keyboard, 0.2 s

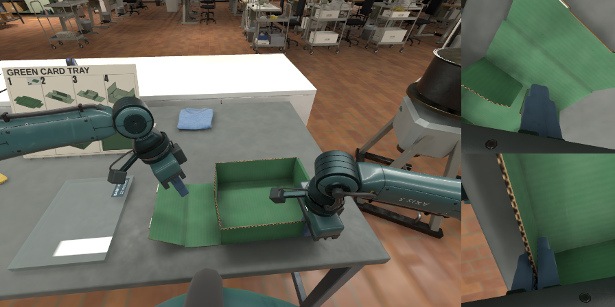R 178 455 247, 3 100 8, -11 -7 99, 2. L -115 391 313, 27 96 -1, -51 15 85, 0. Base. Head -6 41. Camera 495, 0 66 75, 100 0 0

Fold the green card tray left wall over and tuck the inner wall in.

R> x2 L> a11 f2 s2 k3 q7 l3
